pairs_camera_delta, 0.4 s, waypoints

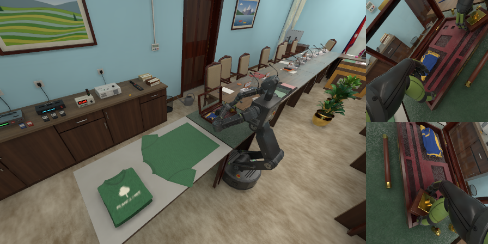R 648 -151 2012, 19 77 61, -98 16 11, 72, tips 15 3 125, 24 89 125, 6 89 125, -10 40 65, -21 39 59. L 432 -65 1795, -4 78 62, 29 60 -74, 56, tips 15 -11 124, 21 -83 125, 4 -82 125, -12 -83 122, -28 -85 109. Base. Camera 1147, 4 -78 -62

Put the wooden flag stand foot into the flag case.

R: position x=+0 y=+0 z=+0 rotation rx=-0.2 ry=+0.1 rz=+0.8 grip=-17 thumb thumb_x=+2 thumb_y=+35 thumb_z=-4 index index_x=-1 index_y=-19 index_z=-1 middle middle_x=-1 middle_y=-18 middle_z=-3 ring ring_x=+0 ring_y=+0 ring_z=-5 little little_x=+1 little_y=+1 little_z=-4 | L: position x=+0 y=-1 z=+0 rotation rx=-0.1 ry=+0.1 rz=+0.2 grip=-1 thumb thumb_x=+0 thumb_y=+0 thumb_z=+0 index index_x=+0 index_y=+0 index_z=+0 middle middle_x=+0 middle_y=+0 middle_z=+0 ring ring_x=+0 ring_y=+0 ring_z=+0 little little_x=+0 little_y=+0 little_z=+0 | base forward=+0 left=+0 turn_left=+0.0
